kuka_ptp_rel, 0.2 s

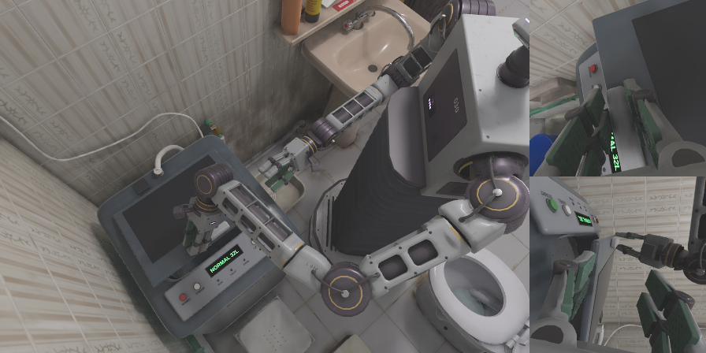R joints 5 19 -45 111 -165 14 -69, 519 117 1026, 67 74 -6, 29 -18 94, 62. L joints 62 36 -66 79 -150 100 -105, 709 342 1025, 25 55 -80, 69 -68 -25, 26. Torso joints 464. Camera 488 544 2013, 4 -40 -92, -99 -11 0

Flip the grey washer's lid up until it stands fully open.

R: PTP_REL {A1 -1.18, A2 -5.70, A3 2.04, A4 -3.91, A5 3.78, A6 -2.11, A7 -6.77}
L: PTP_REL {A1 5.09, A2 -3.77, A3 -3.51, A4 -5.18, A5 1.61, A6 4.25, A7 -3.85}
L: GRIP(0.2)
